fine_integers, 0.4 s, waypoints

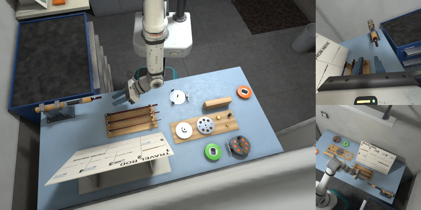R 508 -185 102, 30 -87 -40, -95 -21 -24, 34. Base. Camera 870 23 866, -41 0 -91, -1 100 1
50772,-18468,10231,16593,-15527,13082,3371,0,0,0

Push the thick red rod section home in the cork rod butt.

54310,-15861,8716,20566,-17013,9161,3371,10,0,0
